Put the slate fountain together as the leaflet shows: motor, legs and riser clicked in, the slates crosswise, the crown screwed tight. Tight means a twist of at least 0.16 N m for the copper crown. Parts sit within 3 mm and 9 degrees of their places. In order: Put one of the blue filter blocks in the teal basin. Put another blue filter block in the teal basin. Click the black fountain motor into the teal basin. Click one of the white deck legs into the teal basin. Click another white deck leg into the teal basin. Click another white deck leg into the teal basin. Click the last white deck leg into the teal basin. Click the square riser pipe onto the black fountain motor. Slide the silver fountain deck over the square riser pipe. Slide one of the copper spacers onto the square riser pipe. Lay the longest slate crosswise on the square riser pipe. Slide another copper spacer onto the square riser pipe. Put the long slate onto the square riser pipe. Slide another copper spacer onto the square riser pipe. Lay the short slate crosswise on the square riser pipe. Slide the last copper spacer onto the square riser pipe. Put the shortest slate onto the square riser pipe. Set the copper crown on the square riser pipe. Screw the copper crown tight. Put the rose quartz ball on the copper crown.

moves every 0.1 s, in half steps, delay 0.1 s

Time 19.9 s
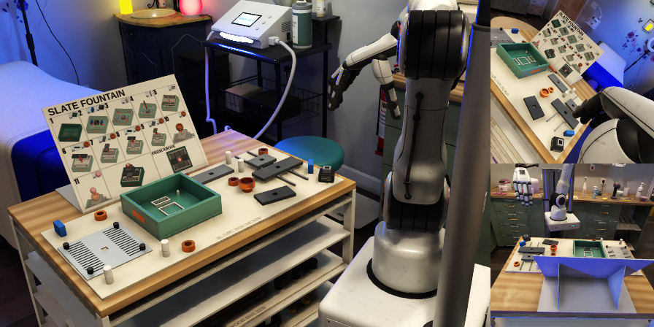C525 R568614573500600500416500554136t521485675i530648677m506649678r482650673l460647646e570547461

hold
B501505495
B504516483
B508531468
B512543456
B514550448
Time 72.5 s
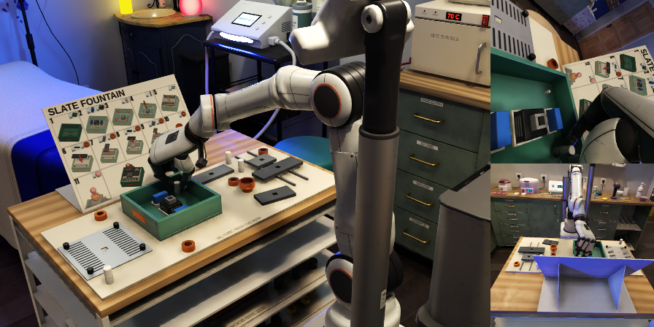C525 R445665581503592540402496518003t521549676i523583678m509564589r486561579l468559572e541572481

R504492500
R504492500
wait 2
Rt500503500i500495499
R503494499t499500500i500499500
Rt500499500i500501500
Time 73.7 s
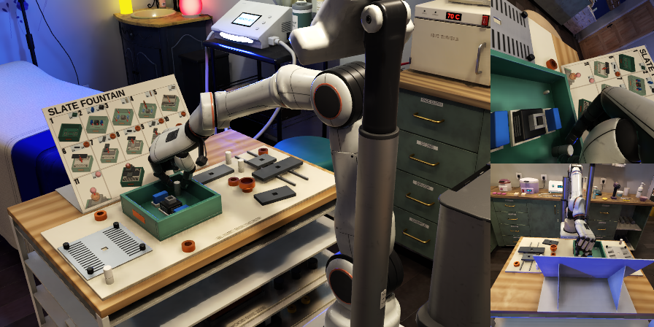C525 R445664581504592539402496518008t522546676i523587679m509564589r486561579l469559573e541572481

Rm500498507r500498506l501497503
Rm500500506r500499505l501497504
R500484496m500500505r500500505l501497504
R500460491m500500503r500499503l501500502
R514446503500506500500m500499504r500498504l501500502
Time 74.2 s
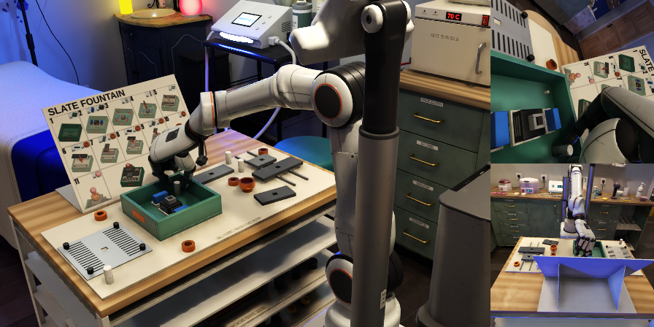C525 R445663581503592539402496518009t522546676i522589678m509563595r486560585l469556577e541572480

R541450530498518499500t500499500m500498505r500498504l501500502
R563460553498528499500t499499500i500499500m500500507r500498504l500500502
R577474565498532499500m500499504r500500503l500500502
R579486568498532499500m499500503r500500503l500500502
R576496571499532497500m499501502r500500503l501500502
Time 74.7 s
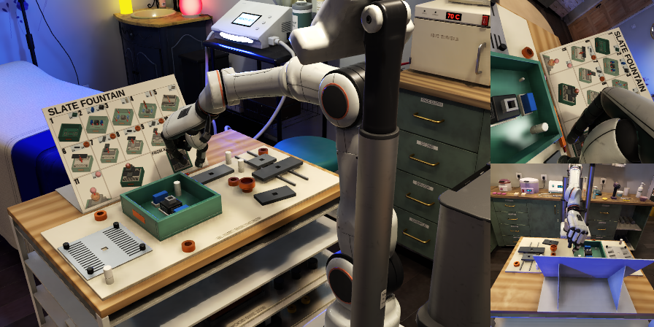C525 R458651590510592537407496536009t521545676i522589678m509561603r486557591l469556580e544571478

R577502574501532498500l501500503
R577510569501532498500m500501502
R578514568501532498500m500500501l500500502
R578520568501534498500
R562526555501528498500
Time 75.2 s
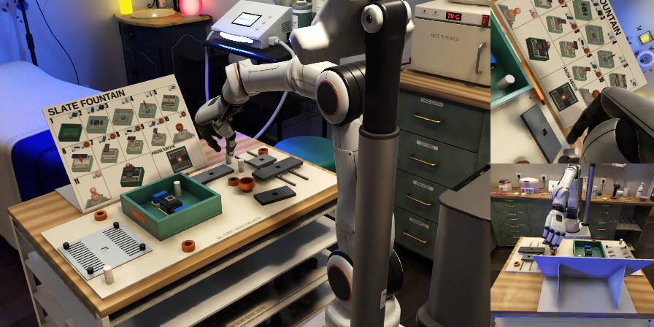C525 R481653611521593529424497565009t521545676i522589678m509562605r486557594l470555584e542572486

R535536532502518496500
R515532515502508496500
R504516502
R501502498503500499500
hold
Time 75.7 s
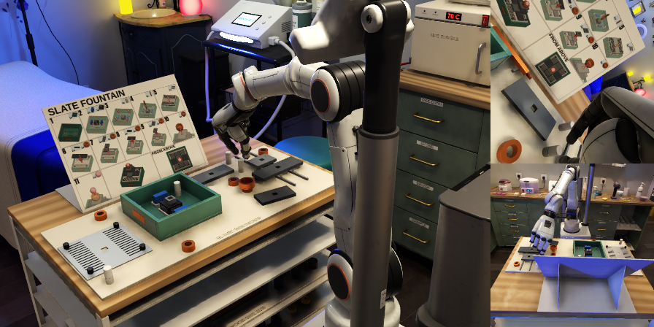C525 R488660618526593526432498573009t521545676i522589678m509562605r486557594l469555584e541573489

hold
R500514500t500496500i499504499
R497528501501502498500
R497534501i499503500
R498526499
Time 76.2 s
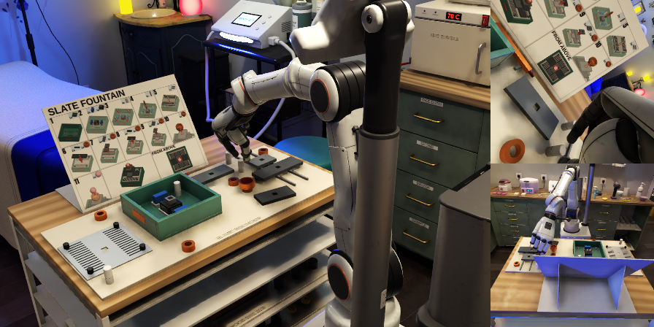C525 R488663618526593527432498574013t521542676i522591677m509562606r486557594l469555584e541573490

R501514498
hold
hold
Rt500503500i500497500
Rt500505500i500495500
hold
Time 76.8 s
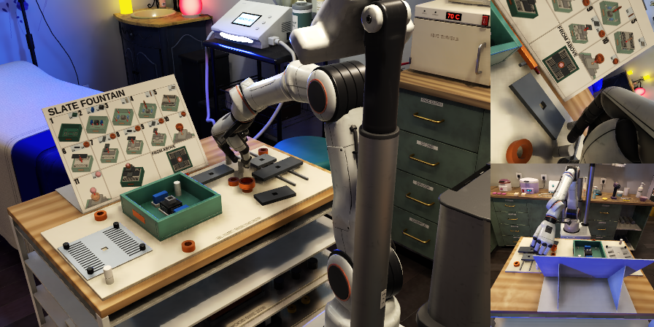C525 R487667618527593527433498574014t521541676i522592678m509562605r486557594l469555584e540574491

Rt500504500i500495500
Rt500503500i500495500
Rt500503500
Rt500504500i500497500
Rt501507498i502492497m500500498r500500498l501500499
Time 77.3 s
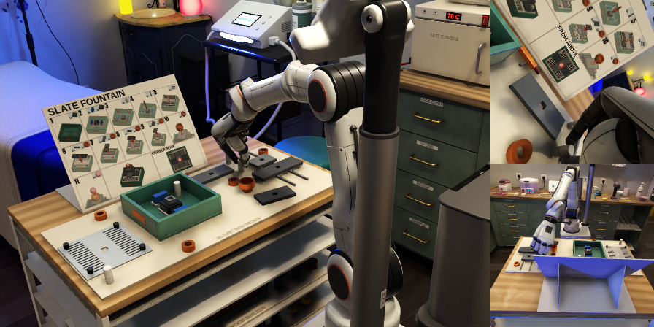C525 R487667618527593527433498574004t521547677i522584678m509562605r486557594l469555584e540574491

R501496498t502514495i503484494m500499495r500500496l501501496
R501486498t502515495i503484494r500500496
R501472498i502486495m500500495r500500496l501501496
R501460498t502517495i502484495m500500495r500500496l501501497
R503456499r500500496l501501497
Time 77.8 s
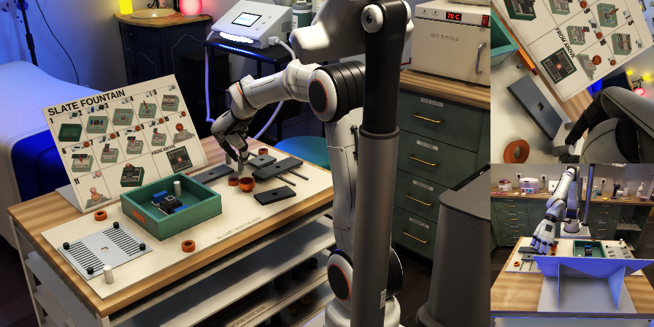C525 R487664618527593527433498574002t521549676i523582678m509561600r486557589l470556580e540574490

R503470499m500500496r500501496l500501497
Rt501515495i502485495m500500496r500501496l500501497
Rt501514496i502487496m500500496r500501496l500501497
Rt502513496i502488496m500500496r499501497l500501497
R500496496500502500500t502511497i502489496m500501497r499501497
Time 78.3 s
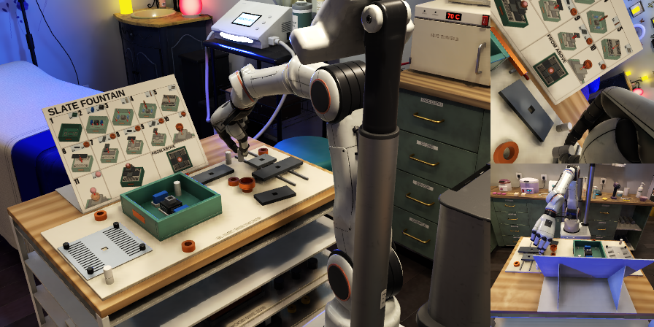C525 R488658618527593527433498574002t521549676i522582678m509562593r486558583l470558575e541573489

R492482480502510501500i502490496m500501497r499502498
R484466462503520499500t501510497i501490497m500502498
R474460441502528496500t501511497r500502499
R465466428502534496500t502513496i502487496r500502499
R460472421504538497500
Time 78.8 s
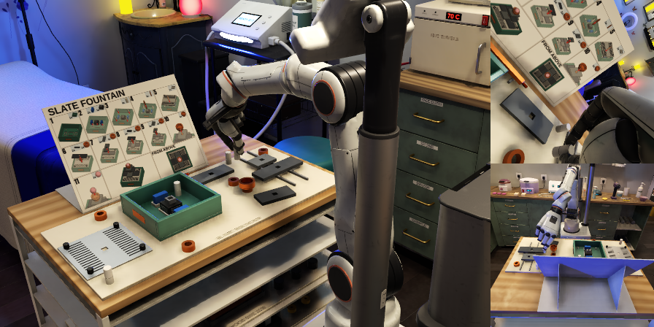C525 R484653610530592524443497582003t522549676i522583678m509564589r486560580l469559573e542572484

R458478417502538496500t501513497
R458482412500538496500t501512497
R459486413500536496500
R459492413500536496500t501511497i501489497
R459500415498538495500t501510497
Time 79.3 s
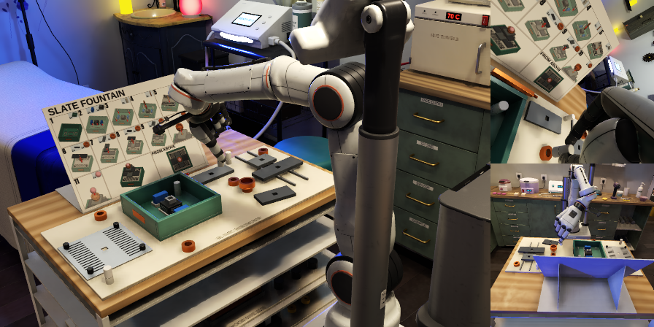C525 R472647585539591514478494597003t522549676i523583678m509564589r486561580l469559573e538572479

R458510417498538495500i501490497
R460520421497536494500t501509498
R463536429497538494500t501508498i501491497
R471548442498536495500t501507498i501492497
R489554465497524496500t501507498i501493498
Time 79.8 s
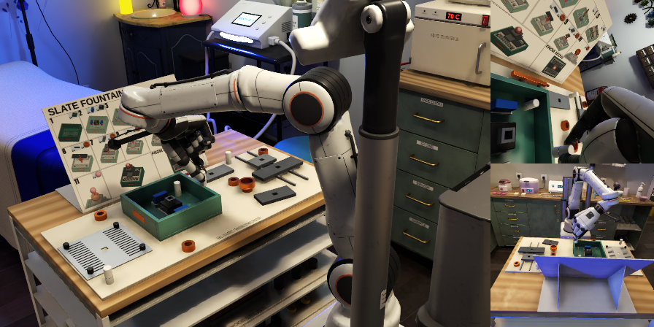C525 R462652564544590500513493599003t522548677i522583678m509564589r486561580l469559573e523576483

R505548487
R511528497496502498500t501509498i501492498
hold
hold
Rt501507498
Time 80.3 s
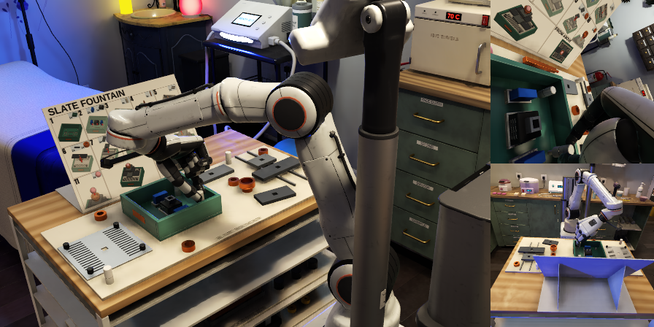C525 R462660560545589496520494598003t522549677i522583678m509564589r486561580l469559573e521577484

Rt500506498i501493498
R505502503t500505498i501494498m500500501r500500501
R509506505497500501500m500499502l500500501
R508510502t501506498i501493498
R504512500501500503500t501509498i501491498
Rt502512497i502488496m500501499
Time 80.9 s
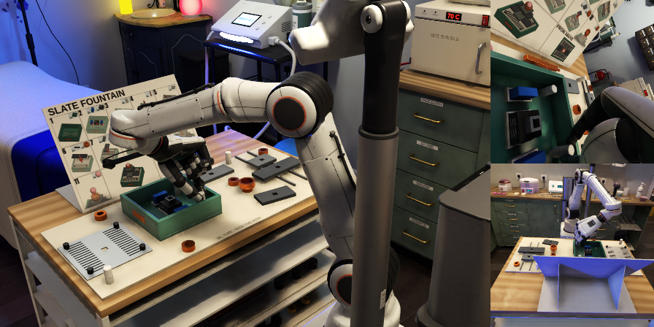C525 R463662561545589495520495598003t522548676i522583678m509563591r486561581l469559573e521577484

Rt501512497r499500499l501500499
Rt501510497i502489496
Ri501491497r500501499
R504500500m500500499
R507504499502500505500i501490497
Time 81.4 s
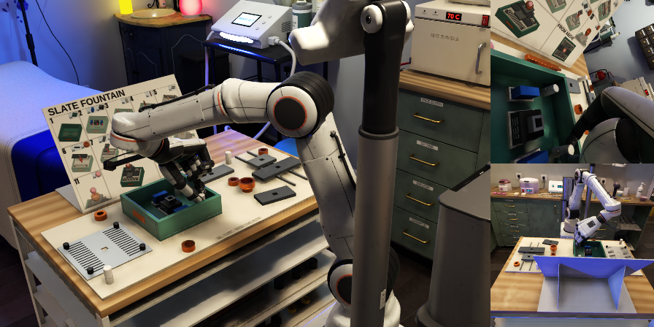C525 R463663561544590496520495598003t522549676i523583678m509564590r485561580l469559573e521577484

R509508500503500511500
R507512499503500511500
R505512498
R504510500
hold
